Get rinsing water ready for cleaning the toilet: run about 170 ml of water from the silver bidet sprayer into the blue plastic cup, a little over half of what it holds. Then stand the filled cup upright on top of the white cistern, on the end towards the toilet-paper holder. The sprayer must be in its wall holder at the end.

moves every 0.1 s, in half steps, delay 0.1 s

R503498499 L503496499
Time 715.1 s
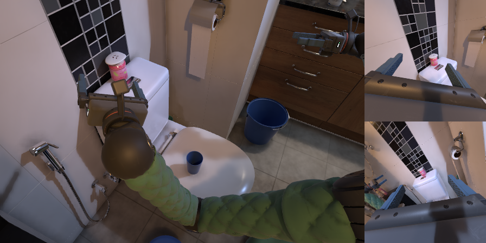C550 R600603429404507528529533590110e757669411 L460592352464507593587540530110e520705312

L503496499494502515500
L502496497487502537500
R502496497 L502498497477504562500
L502496497468506582500
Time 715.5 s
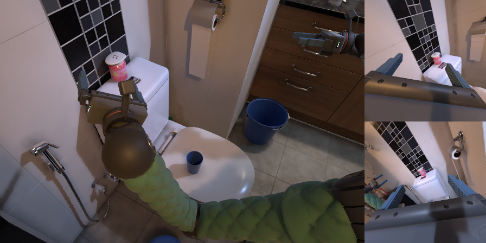C550 R600604429404507528529533590110e757669411 L460592352464507593578557526110e519706308

L501496498461508595500
L503496499462508598500
L504498498464508599500
L504496498463508600500
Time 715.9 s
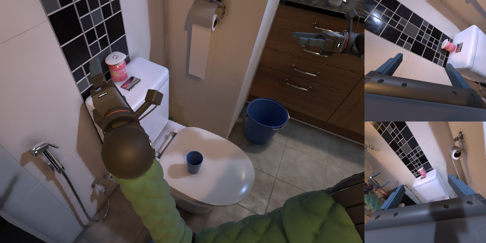C550 R600603428404507528529533590110e757669411 L460592352464507593521598500110e513707284

L502496497461508599500
L503496499463508596500
R503498499 L503498499462508598500
L504498498461508599500
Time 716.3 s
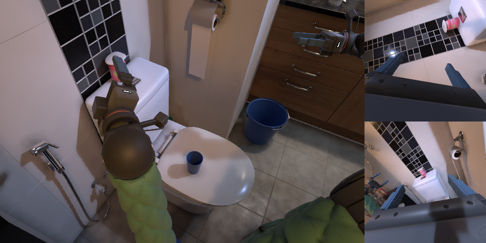C550 R600603428404507528529533590110e757669411 L460592352464507593449582474110e509702260

L502496497461508599500
L501496498463508600500
L503496499463508600500
L504496498463508596500
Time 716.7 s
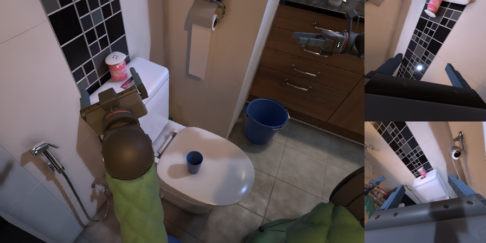C550 R600603429404507528529533590110e757669411 L460592352464507593408516463110e505693238

L504496498462508598500
L501498498463506596500
L503496499461506599500
L504496498461508599500
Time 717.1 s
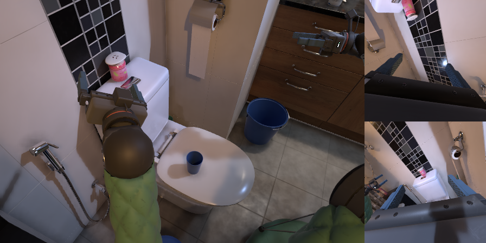C550 R600603429404507528529533590110e757669411 L460592352464507593423441475110e502681220

L504496498461508599500
L501496498463508596500
L503496499467508591500
L502498497469506581460
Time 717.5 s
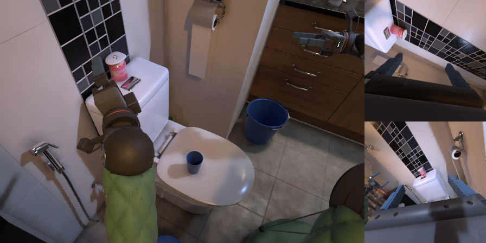C550 R600603429404507528529533590110e757669411 L460592352464507593485401502110e499666205

L495508497471502563460
L482522498475500543460
L468542497474496531460
L457556495470494523467
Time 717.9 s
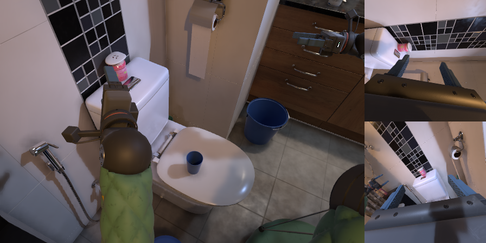C550 R600603429404507528529533590110e757669411 L457596352462511592527406522068e498654196

L450566495466492518500
L446570494465492515500e486484503
L441576494467492513500e487500515
L441578494465492512500e484492513
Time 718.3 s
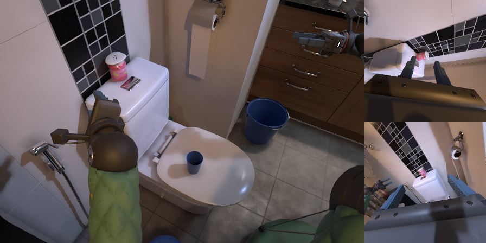C550 R600603429404507528529533590110e757669411 L446611351455528585537420546046e497648193

L444576493463494511500e479496520
L444574493463496511500e475488519
L442576492462496510500e471476517
L444576490462496510500e473486525
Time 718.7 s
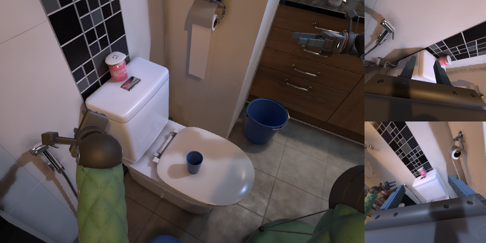C550 R600604429404507528529533590110e757669411 L432629350448545573542439567046e494647196

L444574490462498510500e470484526
L444574490461498507500
L445574491462500506500e464472528
L445574491462500506500e466484535
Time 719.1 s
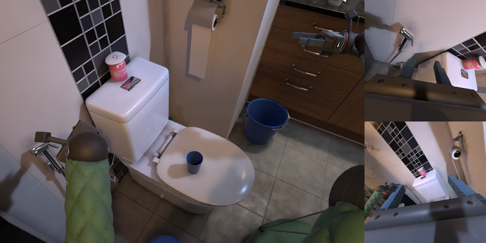C550 R600603429404507528529533590110e757669411 L420646349444560557544463582046e488642200

L445570491463502504500e462470534
L451564490466502503500
L458556491469502503500e463464533
L467544495474502502500e472488534
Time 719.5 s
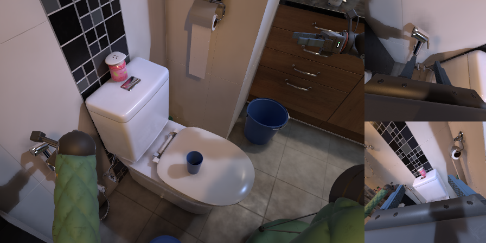C550 R600604429404507528529533590110e757669411 L408662347443572540546487588046e481636206

L475532495480502501500e480496530
L482522495487500501500
L491508496493500500500
L498500499
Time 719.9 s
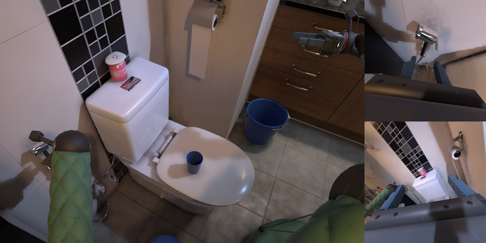C550 R600603429404507528529533590110e757669411 L402670346443576531547499588046e477635210

L503496499
hold
hold
hold
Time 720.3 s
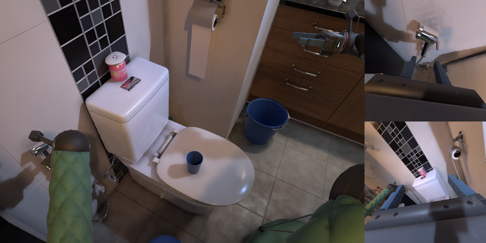C550 R600603429404507528529533590110e757669411 L402670346443577530547500588046e476634211

hold
L504492498
hold
hold
hold
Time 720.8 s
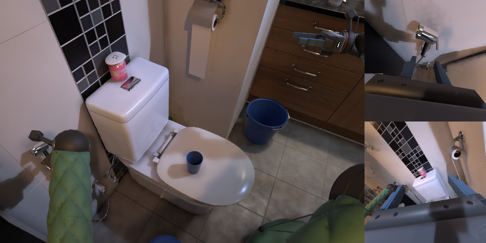C550 R600603429404507528529533590110e757669411 L402669346443577530547500588046e476634211

hold
hold
hold
hold
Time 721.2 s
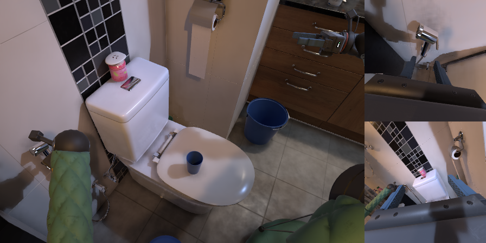C550 R600603429404507528529533590110e757669411 L402669346443577530547500588046e476634211

hold
hold
R500496500501500503500
R498494503499502504500e491504503
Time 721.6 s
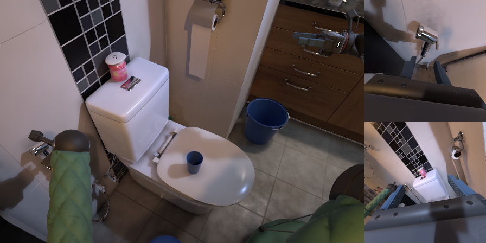C550 R600603429404507528529533590110e757669410 L402669346443577530547500588046e476634211

R497494505499502504500e489504505
R494492505500502507500e488504504
R490490508499504509500e485506504
R487490508499504512500e483506503
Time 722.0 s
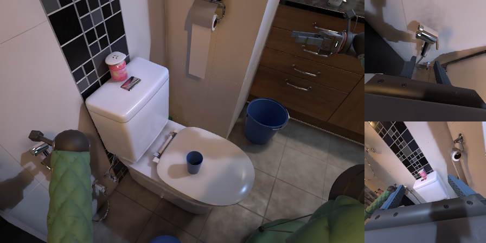C550 R598603430404504529528535589110e756670411 L402669346443577530547500588046e476634211

R487490508500504514500e482508502
R484486509500504514500e478510504
R483486508499502516500e476510503
R479486505500502517500e476510503
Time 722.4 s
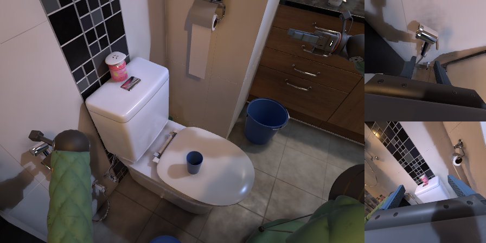C550 R595601432405495532528538588110e753671411 L402669346443577530547500588046e476634211

R478486504502502518500e473512504
R477484501502500521500e471512504
R476486496502498521500e472514502
R474486492504496519500e469514503
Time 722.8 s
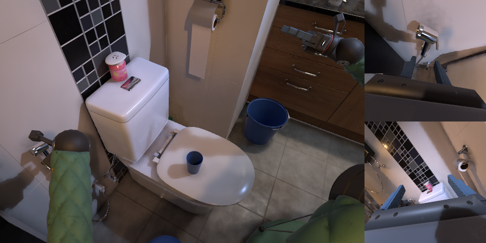C550 R589598433407482532523541588110e748673412 L402669346443577530547500588046e476634211

R470488484504492519500e464514502
R466492479505490521500e463514504
R465496473506490519500e463512504
R463498465508486517500e462514503
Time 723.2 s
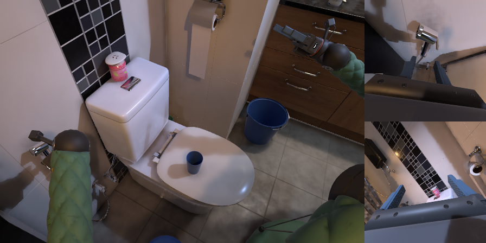C550 R583596431409467527512541590110e742676412 L402669346443577530547500588046e476634211

R461502458507482515500e460512502
R458510452508480513500e460512502
R454518444510478510500e457512502
R452526436511476505500e457514502
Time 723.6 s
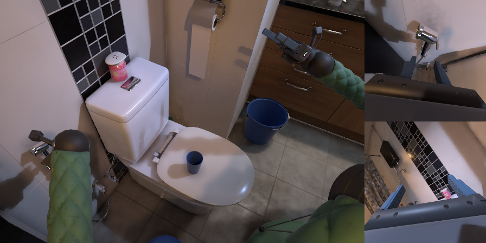C550 R573597422411456514497536593110e734679413 L402669346443577530547500588046e476634211

R452532433512474501500e457512502
R451540427514472497500e457510502
R447550422515470493500e456510501
R450558422513472487500e457508499
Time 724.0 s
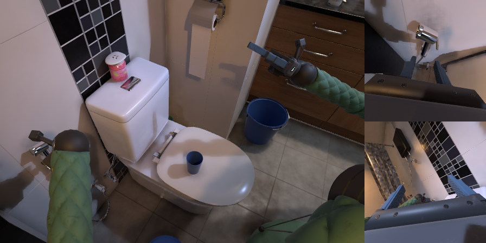C550 R562605408411455493478528594110e725682413 L402669346443577530547500588046e476634211

R448572420514472483500e457508499
R450580422515474479500e456508501
R450588424515476474500e456508501
R452594428515478471500e454506500
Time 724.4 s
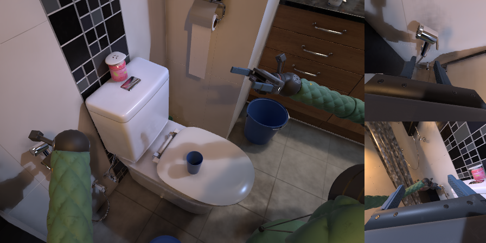C550 R550621391410467470462522590110e717685412 L402669346443577530547500588046e476634211

R457600436514482469500e457504499
R459604440515484464500e455504498
R461608447516488463500e455502498
R465608456516492463500e455502498
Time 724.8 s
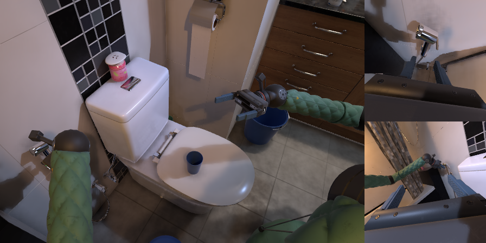C550 R538646375411496454454523586110e706687410 L402669346443577530547500588046e476634211

R469608464516496463500e458502498
R472606471516500463500e456502497
R476602479516504463500e459502496
R479598488516508463500e459504496
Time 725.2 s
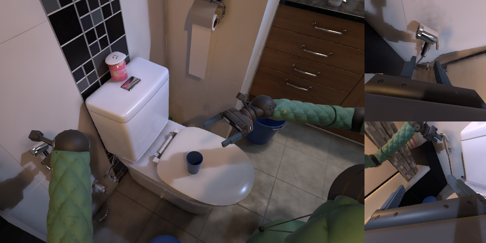C550 R532668368415522453458525587110e700688410 L402669346443577530547500588046e476634211

R482594495517510465500
R486586500517512468500
R487580505516516470500
R490572508516518472500e466500493
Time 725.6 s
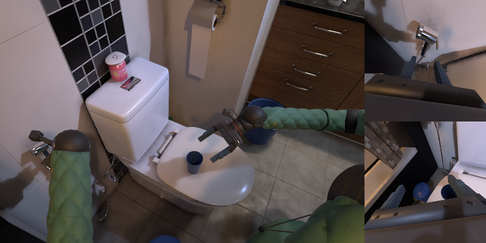C550 R527689367421548463471524593110e692689408 L402669346443577530547500588046e476634211

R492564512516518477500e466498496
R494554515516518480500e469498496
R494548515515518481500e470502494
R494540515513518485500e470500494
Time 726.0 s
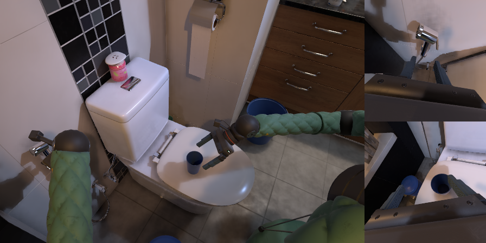C550 R525704370427565480487517598110e687689407 L402669346443577530547500588046e476634211

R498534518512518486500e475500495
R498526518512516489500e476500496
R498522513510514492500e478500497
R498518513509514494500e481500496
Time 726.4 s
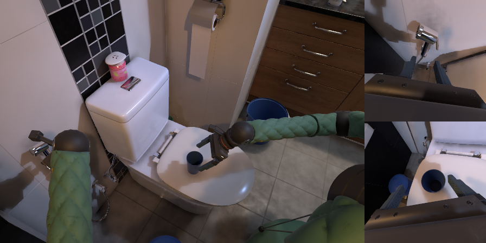C550 R523713374433574497503507600110e681689406 L402669346443577530547500588046e476634211

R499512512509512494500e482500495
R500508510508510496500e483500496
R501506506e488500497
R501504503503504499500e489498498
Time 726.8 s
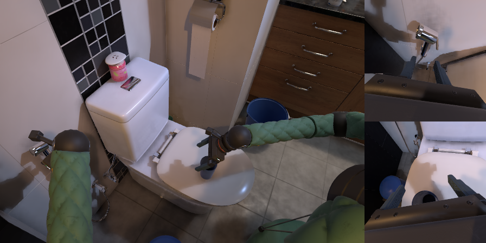C550 R523716376436576506511502599110e679689405 L402669346443577530547500588046e476634211

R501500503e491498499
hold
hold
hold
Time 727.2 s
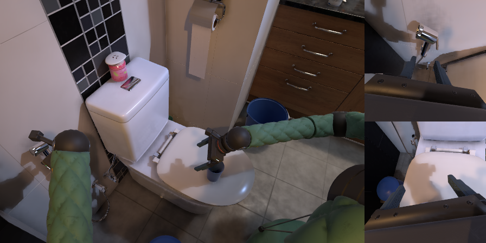C550 R523717377436577508513500599110e679689405 L402669346443577530547500588046e476634211

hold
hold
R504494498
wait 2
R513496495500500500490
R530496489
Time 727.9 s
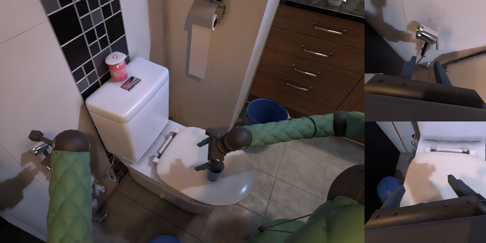C550 R523716377436577508513500599110e679689405 L402669346443577530547500588046e476634211

R552496480
R570498475
R577496473
R573496472501502498500
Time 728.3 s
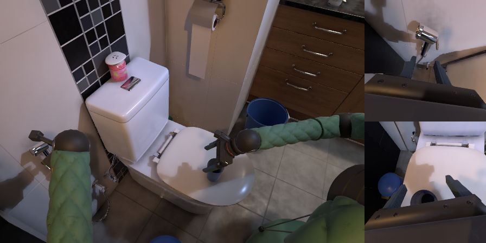C550 R533716373436577508513500599100e688691405 L402669346443577531547500588046e476634211

R556498478
R537500484
R519498494
hold
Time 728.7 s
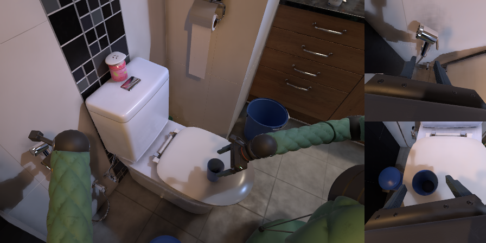C550 R546716368437577509514500599100e699694403 L402669346443577530547500588046e476634211

hold
hold
hold
R496514499e494498501 L493506503
R491532499e491504496 L484522509
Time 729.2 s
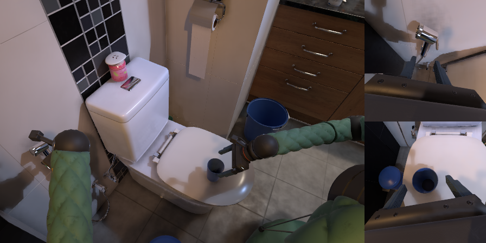C550 R546716369437577509514500599100e699694403 L402669346443577531547500588046e476634211

R484546499 L471540517
R480554501500500500488 L461552522
R480546501 L458554522
R483534500 L461552522
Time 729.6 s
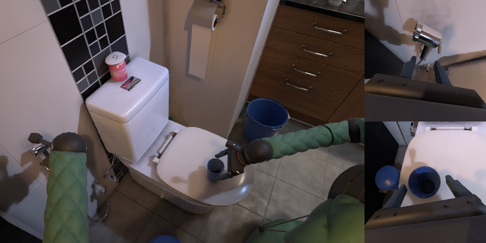C550 R543725369437577509514500599100e697696401 L396678350443577530547500588046e473632215

R486522500 L470538516
R487514501 L478528511
R493506500 L482522509
R498500499 L484522509
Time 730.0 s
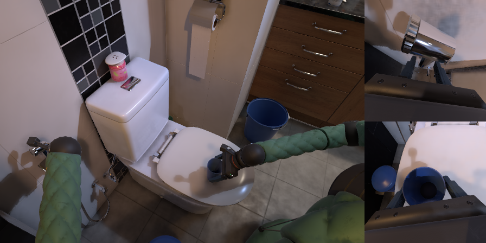C550 R539732369437577509513500599088e695697399 L389688354443577530547500588046e468628222

L485518507
L488514506
L493506503
L500498500
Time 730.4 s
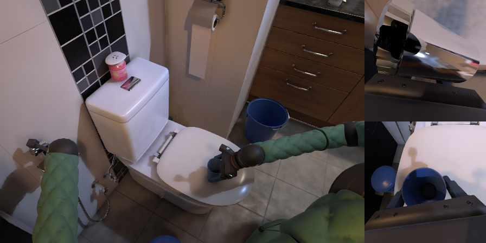C550 R539732369437577509514500599088e694698399 L385694356443577530547500588046e466625226

L503496499
R503496499502500501480 L503496499500502500460
L503494499500500500460
L503494499500500500460
